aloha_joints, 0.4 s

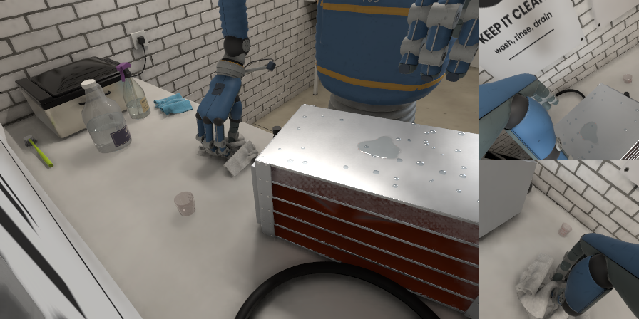R joints 118 -2 6 114 0 33 -7, 638 -185 37, 0 0 -100, 98 18 0, 9, tips 29 61 194, 37 99 198, 7 94 198, -22 96 194. L joints 170 6 -5 125 -4 -8 -4, 598 324 425, 0 0 -100, -100 0 0, 154, tips 26 17 196, 37 -167 198, 7 -168 200, -22 -169 194. Torso joints 330. Camera 1143 450 595, -52 -60 -61, -70 71 -11
[2.967, 0.109, -0.088, 2.178, -0.063, -0.133, -0.078, 1.00, 0.026, 0.017, 0.196, 0.037, -0.167, 0.198, 0.007, -0.168, 0.200, -0.022, -0.169, 0.194, 2.065, -0.032, 0.099, 1.988, -0.006, 0.574, -0.121, 0.06, 0.029, 0.061, 0.194, 0.037, 0.099, 0.198, 0.007, 0.094, 0.198, -0.022, 0.096, 0.194, 0.330]

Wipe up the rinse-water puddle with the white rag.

[2.968, 0.109, -0.088, 2.179, -0.063, -0.133, -0.078, 1.00, 0.026, 0.017, 0.196, 0.037, -0.167, 0.198, 0.007, -0.168, 0.200, -0.022, -0.169, 0.194, 2.146, -0.035, 0.104, 2.030, 0.005, 0.530, -0.118, 0.00, 0.030, 0.082, 0.187, 0.036, 0.081, 0.193, 0.007, 0.084, 0.196, -0.022, 0.093, 0.194, 0.330]
